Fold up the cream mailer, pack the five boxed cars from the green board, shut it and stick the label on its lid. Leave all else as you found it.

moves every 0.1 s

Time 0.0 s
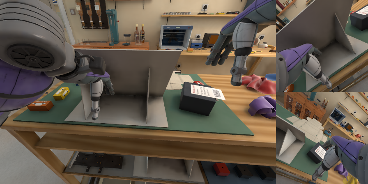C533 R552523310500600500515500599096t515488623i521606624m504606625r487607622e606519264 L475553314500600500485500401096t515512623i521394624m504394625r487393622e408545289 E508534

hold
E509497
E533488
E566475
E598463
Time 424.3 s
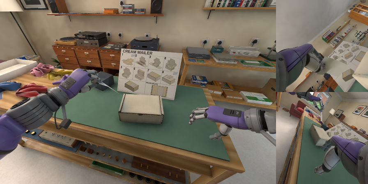C537 R563589307482597516428476565068t515505624i521589626m504589625r488589621e627525226 L460559344530552580456582464000t514458624i520448625m504448624r488454620e384563242 E500538

B500480515
B500482513
B500484512
B499486510
B499488509
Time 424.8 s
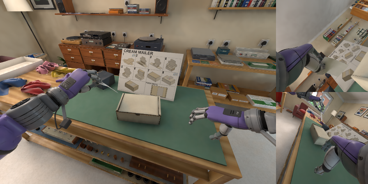C537 R563589307482597516428476565068t515505624i521589626m504589625r488589621e628525226 L460559344530552580456582464000t514458624i520448625m504448624r488454620e384563242 E500538

B500490507
B500492506
B500495504
B500497503
hold
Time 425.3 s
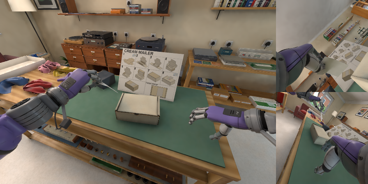C537 R563589307482597516428476565068t515505624i521589626m504589625r488589621e628525226 L460559344530552580456582464000t514458624i520448625m504448624r488454620e385563242 E500538

hold
hold
R493493513500495499500t500506500i500495500m500494500r500494500 L521504499503491500500
R488486527499491499500t500512500i500490500m500489500r500489500 L542507498505483500500
R488485533499491499500t500512500i500489500m500488500r500488500 L550506498506480500500t500483493i500513495m501508496r500501500
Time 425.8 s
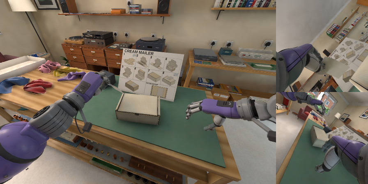C537 R560585315482597514422477559053t515513624i521582626m504581625r488581622e628539231 L471561344516548586462584461000t514458624i520448625m504448624r488454620e394576246 E500538

R487485532499491499500t500511500i500489500m500488500r500488500 L550505497507480500500t500485494i500511495m501507496e574562522
R485484531499490498500t500510500i500488500m500488500r500488500 L549506496507479499500t500483493i500512495e583553516
R484484530500490498500t500509500i500487500m500488500r500488500 L548506497506480499500t500485494i499510496r500499500
R485484530500490498500t500509500i500487500m500488500r500488500 L549506498506480500500t500483493i499511495m500508496e585528504
R485485531499490498500t500510500i500493500m500495500r500495500 L549508498506480500500t500480491i498513494m500509495e574513509
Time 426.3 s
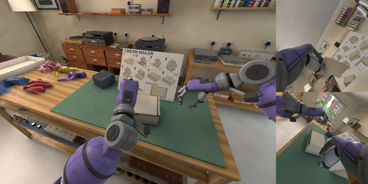C537 R552576332483598509412481543019t515528624i521563626m504562626r488562622e615560256 L496564342482537591479589459000t515458624i522448625m504448624r488454621e438602253 E500538

R483485531499491499500t500509500i500494500m500495500r500495500 L543511496506483500500t501478490i498515494r500502499e557504508
R481487530500492499500t501505498i500494498m500497499 L532516496505487500500i498514494r500502499e542502502
R476492527500494499500t500501500i500498500m500498500r500498500 L517521495502493500500e521503495
R472497524500497499500t500503499i500497499m500499499r500499500 L505524494i499515493e502504491
R469501521t501513497i500493498m500497499 L499521495
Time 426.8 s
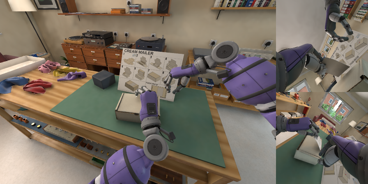C537 R539572347484599505407483533007t515536624i521557625m504558625r488559622e600558277 L507574339467532589485591461000t515458624i525450625m504447624r488455620e456604253 E500538

R471503517501500500500t500499500i501500500m499500500 L498517496t500485494i497509496m501507496r500499501
R483503510t501505498i500498499m500498499 L500514496500500500500i494505498
R494501504t499494502i500505501m500501501 L500513495t501485494m501509495
L499512495t503485494i498508496r500499500
L499511495
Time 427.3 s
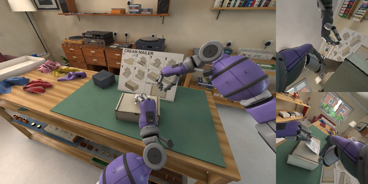C537 R533573351484598506407483533007t515536624i521558625m504558625r488559622e593558282 L507581337467532589485591461000t513458624i522448625m505447624r488454621e454606250 E500538

L499509496
L499507497
hold
hold
L501500500
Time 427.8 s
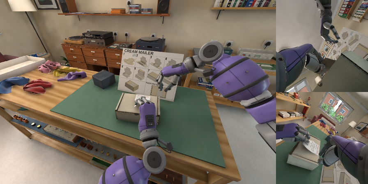C537 R533573350484598506407483533008t515535624i521559625m504558625r488559622e593559282 L506584336467532589485591461000t514458624i522448625m505447624r488454621e453606248 E500538

Lt504485494i498510496r500501500
hold
hold
R474507506500501500500 L501500499
R449514511500502500500 L502501498500499500500
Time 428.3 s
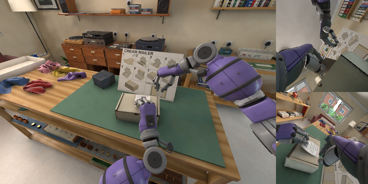C537 R525575352483598506408482534008t515535624i521559625m504558625r488559622e591559284 L507584336467532589485591461000t514458624i521448625m505447624r488454621e453606248 E500538

R442518512500502500500 L501501499
R451520511500502500500e471505512 L501501499
R472521506 L502500498
R489522502501501500500
R498518500 Lt505485494m500507496r500499500
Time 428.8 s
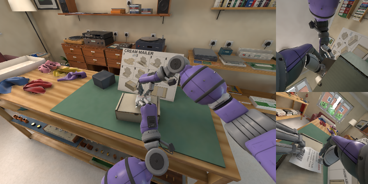C537 R509586356484599506409483537008t515535624i521559625m504558625r488559622e579563288 L508584335466532588485591461000t514458624i521448625m505447624r488454621e454606248 E500538

R499512500
R499506501
R500504500
R500504500
hold
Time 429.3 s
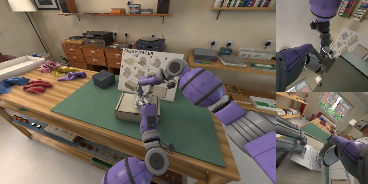C537 R509588356484598506409483537008t515535624i521559625m504558625r488559622e579565288 L508584335466532588485591461000t515458624i521448625m505448624r488453621e454606248 E500538

hold
L499500501t502492497i499505498m500504498
L498500501t499500500i500501500m500500501
L497500500t500501500i500499500m500499500r500499500
R499504500t500499501 L497500500t500502500i500498500m500498500r500498500
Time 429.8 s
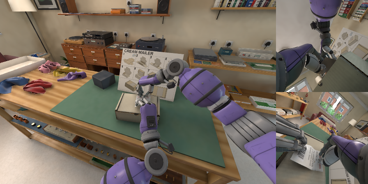C537 R509588356484598506409483537008t515536624i521559625m504558625r488559622e578565288 L507584335466532588485591461000t516459624i521447626m505447624r488453621e454606248 E500538

L497500498t499502500i500498500m500497500r500497500
L497501495t498503500i500497500m500497500r500496500
L498501491t497510500i500491500m500491501r500488500
L498500488t496513500i500490500m500491501r500484501
L498500486t496512499i500492500m499493501
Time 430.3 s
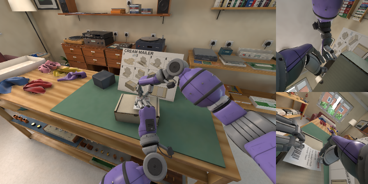C537 R508588356484598506409483536006t518537625i521559625m504558625r488559622e579564288 L506585331466532588485591461021t518472625i521437625m505437625r488438621e452607245 E500538

L498500483t495507499r500493501
Rt496497500 L497501480t495504499m499498500e494502490
Rt495496500 L497503479t495503499e493502490
L497503481t498499500
Rt497496501 L498505482499501499500
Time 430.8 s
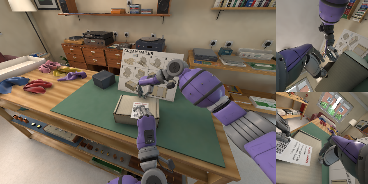C537 R508588356484598506409482536006t516537624i521559625m504558625r488559622e579565288 L505586321467533588485591461027t512476624i521435625m504434625r488434622e449608240 E500538

Rt497496501 L499509486492507494500t501497501
Rt497495501 L500514489485515489500
Rt497495501 L502517491482518486500t501497500
L503518492483517486500t501499500
Rt496495501 L503520500488512491500t501502500e481496500
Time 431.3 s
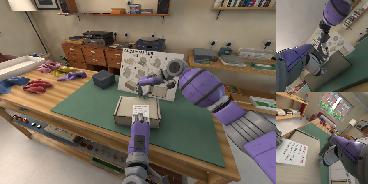C537 R508588356484598506409482536007t515536624i521559625m504558625r488559622e579565288 L506594316499558581491581442024t514471624i521433626m504433625r488434622e439608233 E500538

L503520510495505496500e490497506
L503520516
Rt500495501 L503511517
L501503509499500500500
Rt503494502 L500501505
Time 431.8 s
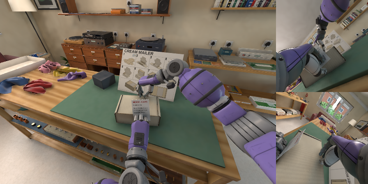C537 R508588356484598507409482536008t510535624i521559625m504558625r488559622e579565288 L507600320502561579491579440022t515472624i521435625m504436624r488434622e437608235 E500538

Rt504495502
Rt505495502 Li500499500m500496501
Rt506495502 Lm500496502
Rt506495502 Li500498500m500495502
R501499499t506495501 L500501503
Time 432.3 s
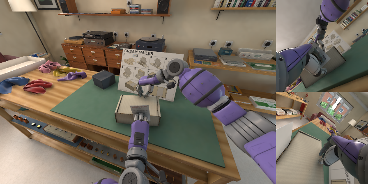C537 R509588356484598507409482536009t514534625i521559625m504558625r488559622e579565288 L507600321502561579491579440022t515472624i521435625m504437625r488434622e437608235 E500538

R501486498498502501500t506496501 L500501502m501494502
R503474496495508503500t503498500 L500500501
R507473490490517506500t498503499 L500499499
R510480486486523508500t497504499 Li500501500
R511483485485525509500 Lm499500500
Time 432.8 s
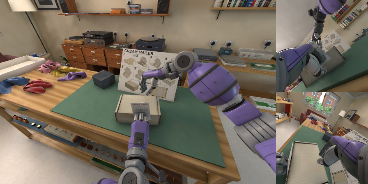C537 R511576351475597496424483563009t516534625i521559625m504558625r488559622e584563286 L507600320502561579491579439025t515472624i521434625m505431626r488434622e437608235 E500538

R511484484485526509500 Lm499502499
R511484483484526510500 Lm499503499
R511484483484526510500
R511485484484526509500
R510485484484526509500
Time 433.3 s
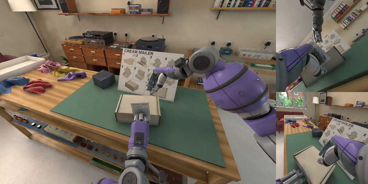C537 R517567341454588487466496594008t515535625i521559625m504558625r488559622e594564279 L507600320502561579491579439023t515472624i521435625m504434625r488434622e437608235 E500538

R510485483484526510500e515496491
R511485483484526510500
R511485482484526509500
R509487485487521507500
R504493492493512504500
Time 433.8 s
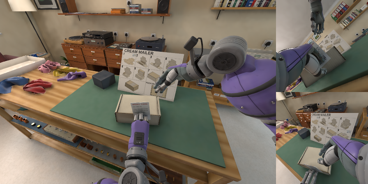C537 R522559332435575491509519598008t515535625i521559625m504558625r488559622e600562275 L507600320502561579491579439023t515472624i521435625m504434625r488434622e437608235 E500538

hold
hold
hold
Ri500501501
Rt499492502i499511503m500495495r500498498
Rt499476503i498527503m501485479r501486487
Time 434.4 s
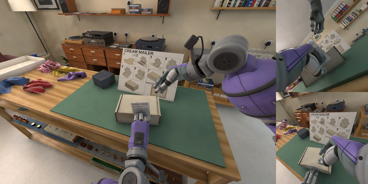C537 R521559332435575491510520597015t515530626i520566627m504554622r488557620e600562275 L507600320502561579491579439023t515472624i521435625m504434625r488434622e437608235 E500538

Rt500463500i496537499m502484462r503478467
Rt501463496i495534495m501494460r503485454
Rm501500474r501498464
Rt500488497m501501490r500502482
Rm500500495r500500494
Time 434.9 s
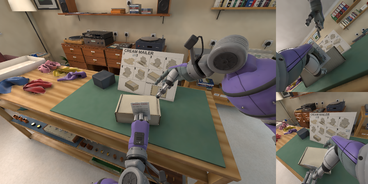C537 R521559332435575491510520597070t515489623i515605623m506543577r490540570e600562275 L507600320502561579491579439023t515472624i521435625m504434625r488434622e437608235 E500538

Ri500501500r500500496
Rt500504501i500497501
R496505495503500500500t500512501i500486502
R489511489507500499500t500516501i500482501
R485514485510500499500t500514501i500486501
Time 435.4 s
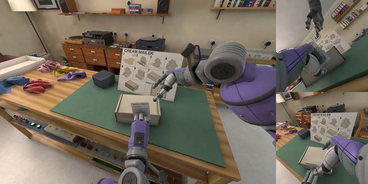C537 R518562330435576496510513599050t515502624i515590625m506543574r490540566e601564273 L507600320502561579491579439023t515472624i521435625m504434625r488434622e437608235 E500538

R483514484511500499500t500513500i500488500
R484514486509500500500t500513500i500487500
R485514491507500500500t500512500i500488500
R486515495t500501500i500499500
R487515499501500500500t501508499i501492499m501500499r500500498
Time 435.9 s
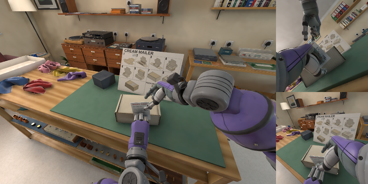C537 R510570325436577506510500600029t515515625i515577625m506543574r490540566e599571270 L507600320502561579491579439023t515472624i521435625m504434625r488434622e437608235 E500538

R489514501t500500499i500497500m500500501r499500500
R490513501t500503500m500500501
R491511501t500506499i500495499m500501500r500501500
R491510500t500499500i499500500m500501500r501500500
R494507500t500502500i500497500
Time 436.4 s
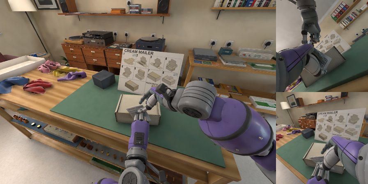C537 R505576325436576506510500600022t515521624i515571625m506544574r490540566e595576270 L507600320502561579491579439023t515472624i521435625m504434625r488434622e437608235 E500538

Rt500499501i500503501m500500501
Ri500502500
hold
hold
hold
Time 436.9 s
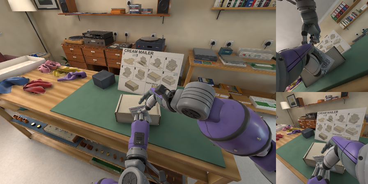C537 R505576325436576506510500600023t515521625i515573625m506544575r491540566e594576270 L507600320502561579491579439023t515472624i521435625m504434625r488434622e437608235 E500538

hold
R501500501
hold
hold
hold
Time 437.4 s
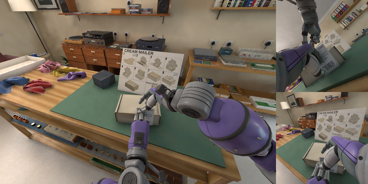C537 R505576325436576506510500600023t515521625i515573625m506544575r491540566e594576270 L507600320502561579491579439023t515472624i521435625m504434625r488434622e437608235 E500538

hold
hold
R507500500500500494500
R514501500499501489500 L498500499
R516501500498502487500 L495500499
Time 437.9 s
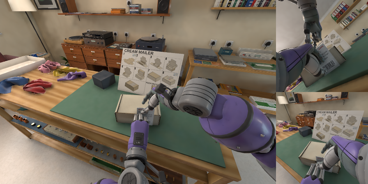C537 R509577325444583506511500599023t515521625i515573625m506544575r491540566e595574271 L507600320502561579491579439023t515472624i521435625m504434625r488434622e437608235 E500538

R515502500498502487500 L491500500
R510505500499501490500 L489500501
R505508501499501493500 L490500501
R500509502 L494500501
R496509501500500499500
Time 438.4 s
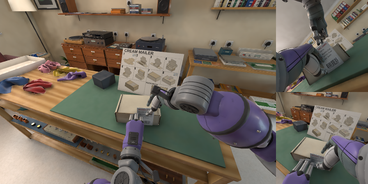C537 R513581326456590506513500599023t515521625i515573625m506544575r491540566e595571274 L502600320502561579491579439023t515472624i521435625m504434625r488434622e433607234 E500538

R496509501
R496508501
R497505501
R499502500
hold
hold
